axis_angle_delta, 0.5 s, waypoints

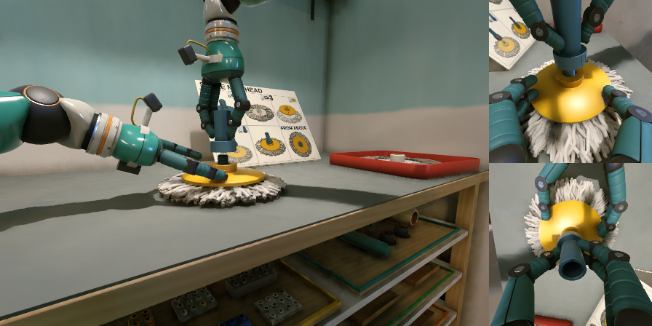R 554 -263 113, 0 0 -100, 97 24 0, 20, tips 0 -20 145, 12 17 146, -12 18 147. L 556 -224 47, 0 -93 -36, -100 3 -9, 100, tips 0 59 146, 12 -58 147, -12 -58 147. Base. Camera 165 -51 113, 82 -55 -14, -56 -83 0

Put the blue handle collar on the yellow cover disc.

right position: 0.3 -0.1 -0.5; rotation: 0.87 0.47 -0.18 0.1; gripper: 0.5; thumb: 0.0 2.8 -1.4; index: 0.0 -2.2 -1.0; middle: 0.0 -2.4 -1.1
left position: 0.0 0.0 -1.2; rotation: 0.85 -0.52 -0.10 1.3; gripper: 10.3; thumb: 0.0 0.3 0.0; index: 0.0 0.0 0.0; middle: 0.0 -0.1 0.0
base: 0.0 0.0 0.0
